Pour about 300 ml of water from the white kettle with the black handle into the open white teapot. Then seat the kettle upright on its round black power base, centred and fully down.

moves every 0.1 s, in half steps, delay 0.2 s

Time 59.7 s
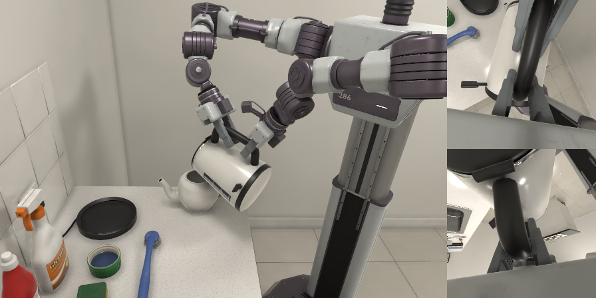C530 R514614458550578462560500580023e490543545 L519615453458584534560498580023e584532384

hold
hold
hold
hold
hold
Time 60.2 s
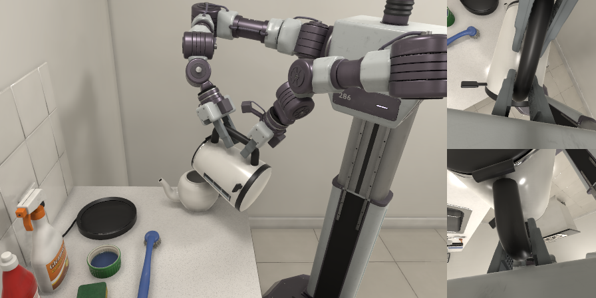C530 R514614458550578462560500580023e490543545 L519615453458584534560498580023e584532384

hold
hold
hold
hold
hold
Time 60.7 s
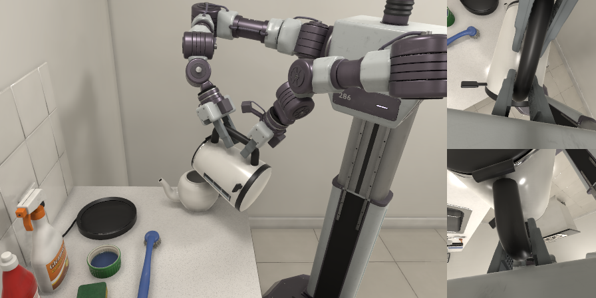C530 R514614458550578462560500580023e490543545 L519615453458584534560498580023e584532384

hold
hold
hold
hold
hold
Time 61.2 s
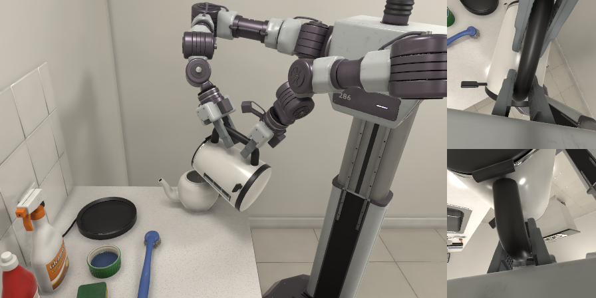C530 R514614458550578462560500580023e490543545 L519615453458584534560498580023e584532384

hold
hold
hold
hold
hold
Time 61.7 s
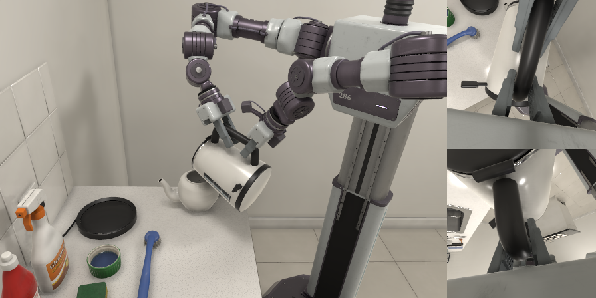C530 R514614458550578462560500580023e490543545 L519615453458584534560498580023e584532384

hold
L507492501498500499500
R500492503500502497500 L506492502
L505490504
R499492504498502499500 L505492504498500499500
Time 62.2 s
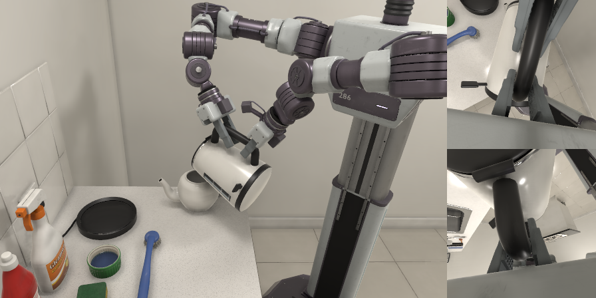C530 R514614458550578462560500580023e490543545 L519615453458584534560498580023e584532384

R500492503498502499500 L504492501498500499500
R500492503 L504490501498500499500
R502492501498502499500 L506490499498500499500
R500492503498500499500 L506490499498500499500
R500492503498500499500 L504490501498500499500
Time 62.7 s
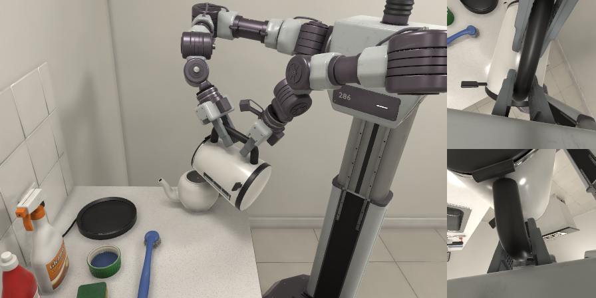C530 R514613459551576461560500580023e490543546 L518615453460585534560497580023e583531386

R499492504498502499500 L504490501498500499500
R499492504498502499500 L504492501497500497500
R500492503500500497500 L504492501
R500492503500500497500 L504492501
R502492501 L503492500498500499500
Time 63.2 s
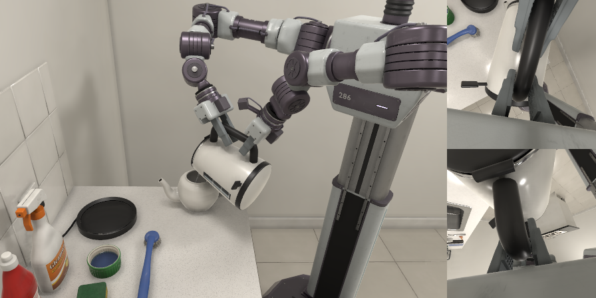C530 R513613459552575460561500580023e490544547 L518614454461586532560497580023e582530387

R500492503498502499500 L503490500
R500490503497502497500 L504490501497500497500
L504490501
R502492504 L506490502
R502492504498500499500 L504490501498500499500
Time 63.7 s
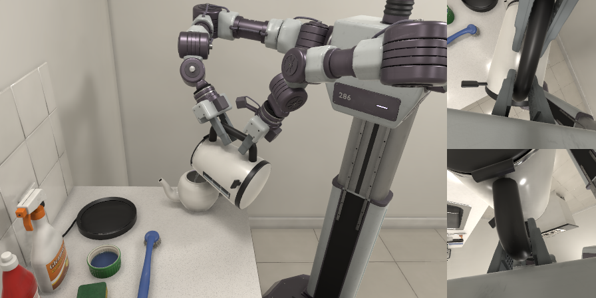C530 R513612459554574459561500580023e491544548 L517613454463587531560497580023e581528389

R500492503500500497500 L504490501
R500494503498500496500 L504490501497500497500
R500494503
R500494503498502499500 L504490501498500499500
R502494504 L504490501498500499500
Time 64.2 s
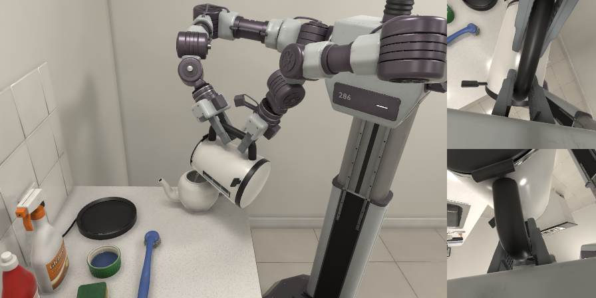C530 R512612460555572459560500580023e491544548 L517613454464588530560497580023e580527390

hold
R503494503500500500500
hold
hold
hold
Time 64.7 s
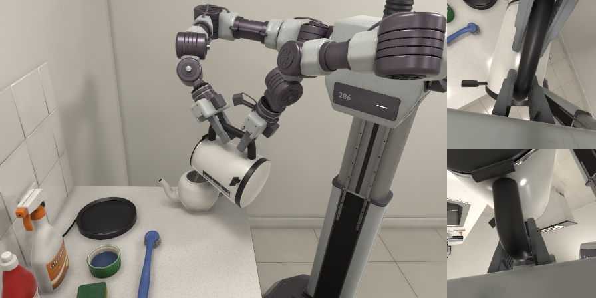C530 R512611460556571457560500580023e491545549 L517612455465589529560497580023e580526392

R503496503
L507494501
hold
hold
hold
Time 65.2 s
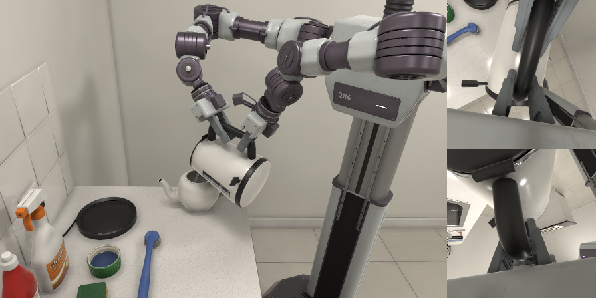C530 R512611460556571458560500580023e491545549 L517612455465589529560497580023e580526392

hold
hold
R503496503500502500500
hold
hold
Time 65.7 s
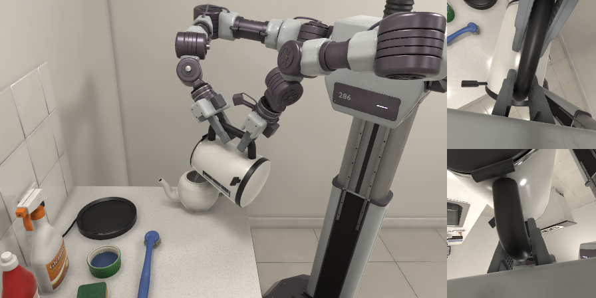C530 R512611460556571458560500580023e491545549 L517612455465589529560497580023e580526392

hold
hold
hold
hold
hold
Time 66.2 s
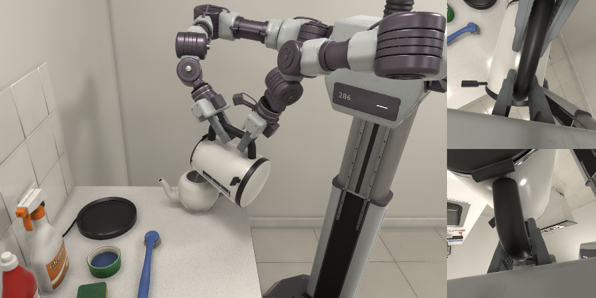C530 R512611460556571457560500580023e491545549 L517612455465589529560497580023e580526392

hold
hold
hold
hold
hold
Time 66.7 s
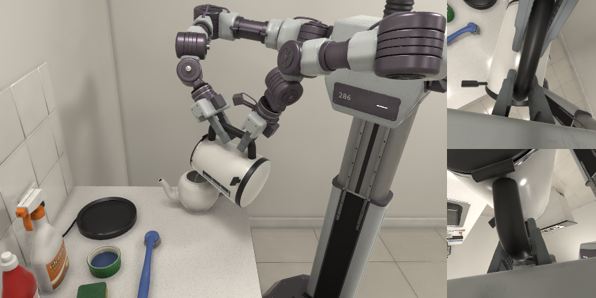C530 R512611460556571457560500580023e491545549 L517612455465589529560497580023e580526392

hold
hold
hold
hold
hold
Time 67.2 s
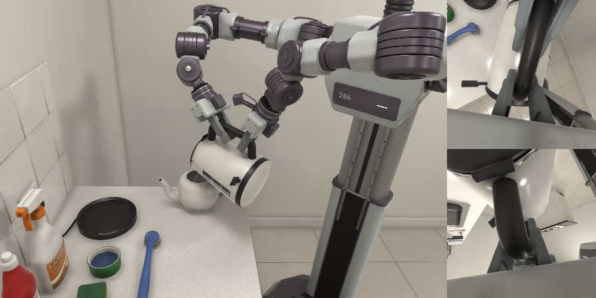C530 R512611460556571457560500580023e491545549 L517612455465589529560497580023e580526392

hold
hold
hold
hold
hold
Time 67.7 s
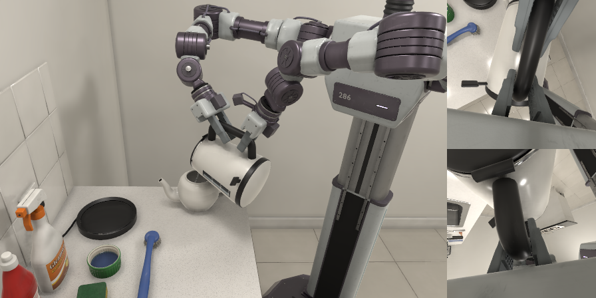C530 R512611460556571457560500580023e491545549 L517612455465589529560497580023e580526392

hold
hold
hold
hold
hold
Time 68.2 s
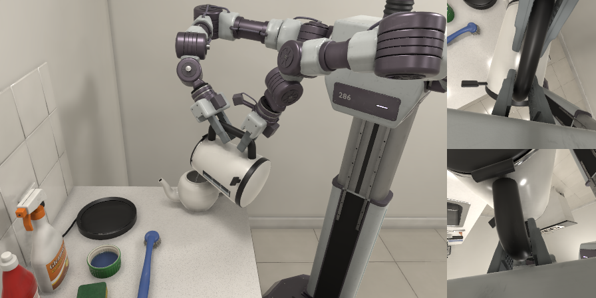C530 R512611460556571457560500580023e491545549 L517612455465589529560497580023e580526392

hold
hold
hold
hold
hold
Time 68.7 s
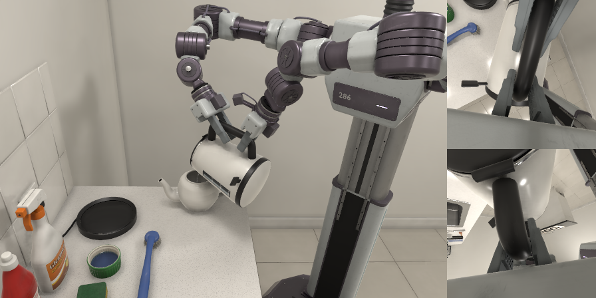C530 R512611460556571457560500580023e491545549 L517612455465589529560497580023e580526392

hold
hold
hold
hold
hold
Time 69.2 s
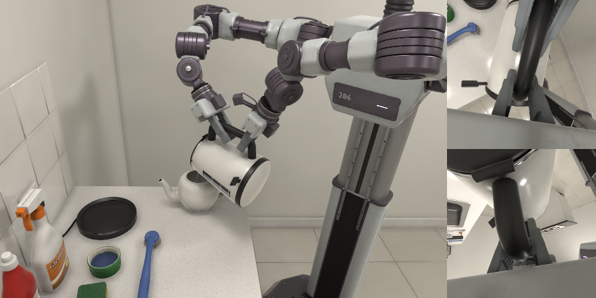C530 R512611460556571457560500580023e491545549 L517612455465589529560497580023e580526392

hold
hold
hold
hold
hold
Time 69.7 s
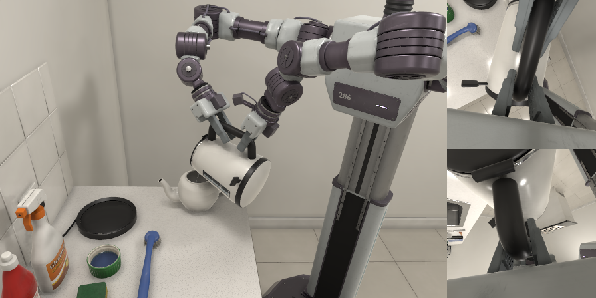C530 R512611460556571457560500580023e491545549 L517612455465589529560497580023e580526392

hold
hold
hold
hold
hold
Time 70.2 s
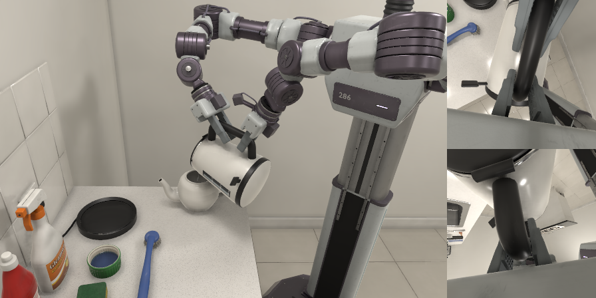C530 R512611460556571457560500580023e491545549 L517612455465589529560497580023e580526392

hold
hold
hold
hold
hold
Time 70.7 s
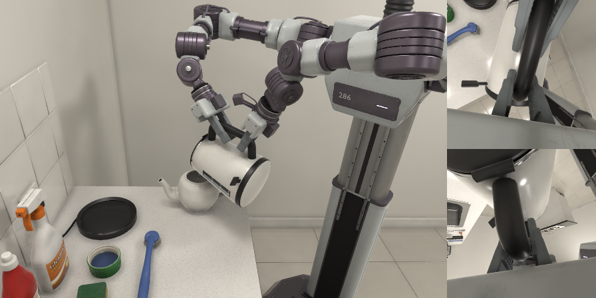C530 R512611460556571457560500580023e491545549 L517612455465589529560497580023e580526392

hold
hold
hold
hold
hold
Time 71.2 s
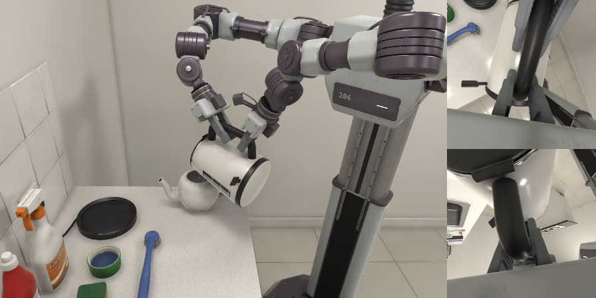C530 R512611460556571457560500580023e491545549 L517612455465589529560497580023e580526392

hold
hold
hold
hold
hold
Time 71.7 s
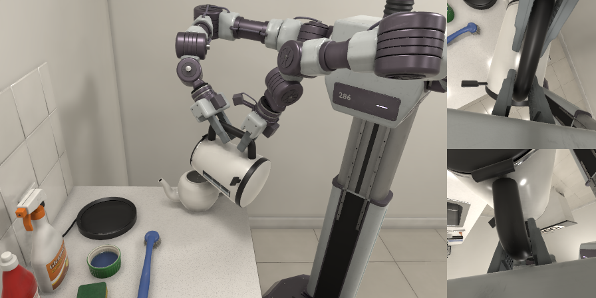C530 R512611460556571457560500580023e491545549 L517612455465589529560497580023e580526392

hold
hold
hold
hold
hold
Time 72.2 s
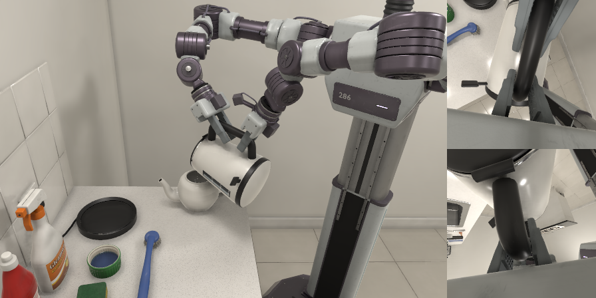C530 R512611460556571457560500580023e491545549 L517612455465589529560497580023e580526392

hold
hold
hold
hold
hold
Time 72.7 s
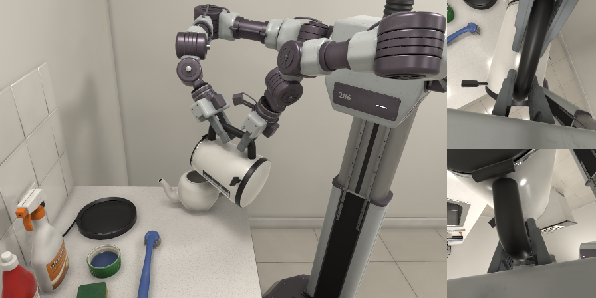C530 R512611460556571457560500580023e491545549 L517612455465589529560497580023e580526392

hold
hold
hold
hold
hold
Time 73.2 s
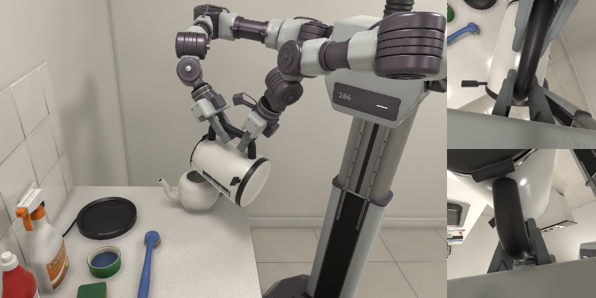C530 R512611460556571457560500580023e491545549 L517612455465589529560497580023e580526392

hold
hold
hold
hold
hold
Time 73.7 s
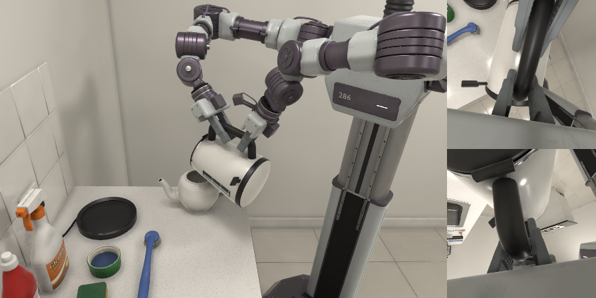C530 R512611460556571457560500580023e491545549 L517612455465589529560497580023e580526392

hold
hold
hold
hold
hold
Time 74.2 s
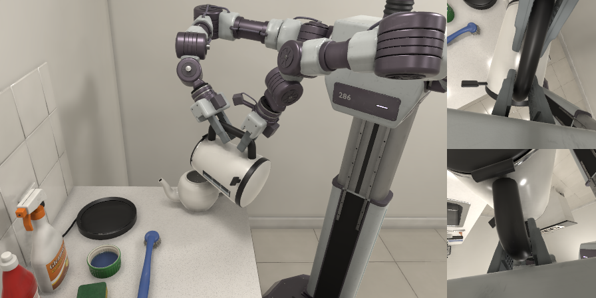C530 R512611460556571457560500580023e491545549 L517612455465589529560497580023e580526392

hold
hold
hold
hold
hold
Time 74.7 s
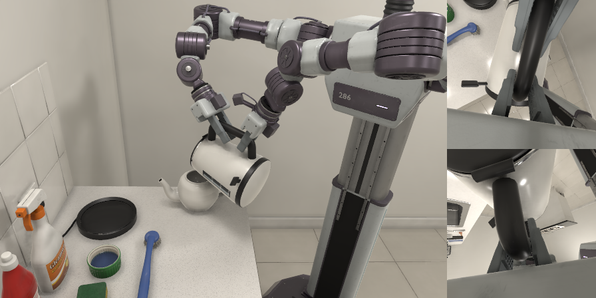C530 R512611460556571457560500580023e491545549 L517612455465589529560497580023e580526392

hold
hold
hold
hold
hold
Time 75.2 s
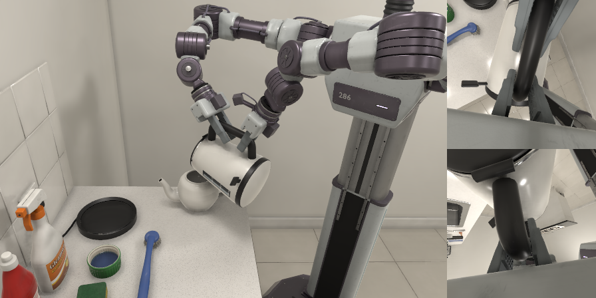C530 R512611460556571457560500580023e491545549 L517612455465589529560497580023e580526392

hold
hold
hold
hold
hold
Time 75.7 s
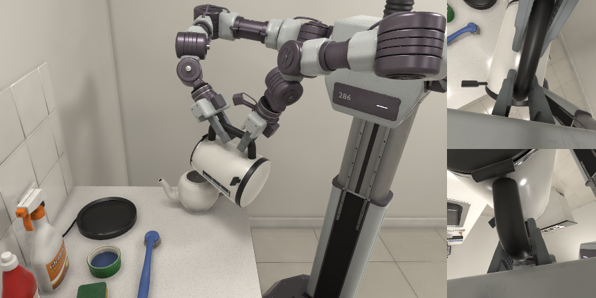C530 R512611460556571457560500580023e491545549 L517612455465589529560497580023e580526392

hold
hold
hold
hold
hold
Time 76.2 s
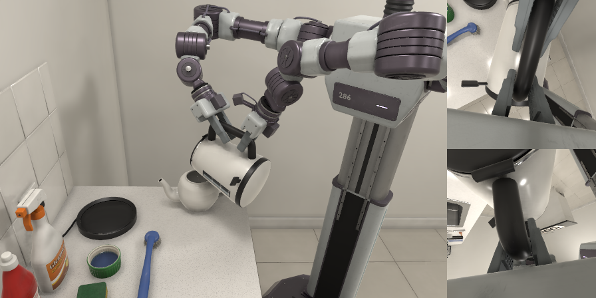C530 R512611460556571457560500580023e491545549 L517612455465589529560497580023e580526392

hold
hold
hold
hold
hold
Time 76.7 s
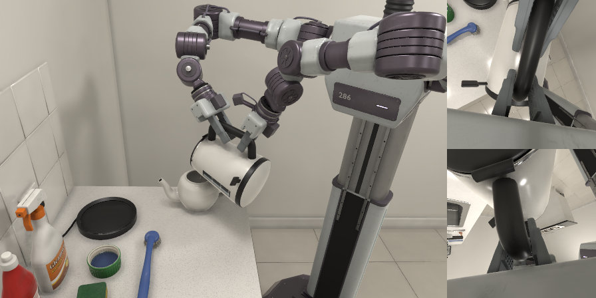C530 R512611460556571457560500580023e491545549 L517612455465589529560497580023e580526392

hold
hold
hold
hold
hold
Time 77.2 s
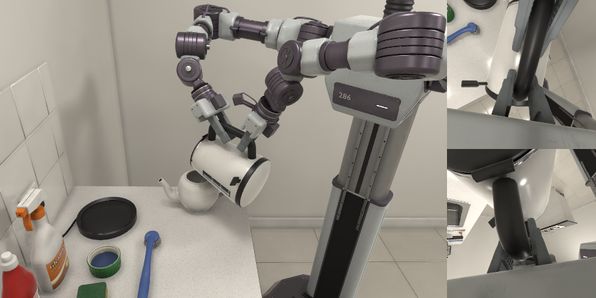C530 R512611460556571457560500580023e491545549 L517612455465589529560497580023e580526392

hold
hold
hold
hold
hold
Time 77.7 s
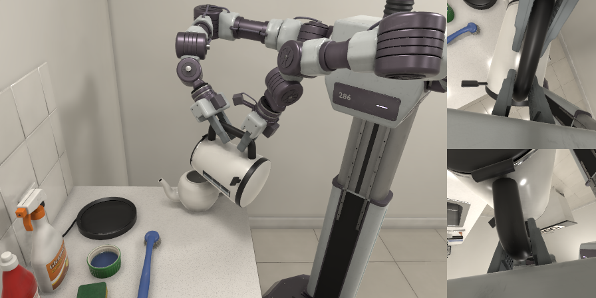C530 R512611460556571457560500580023e491545549 L517612455465589529560497580023e580526392

hold
hold
hold
hold
hold
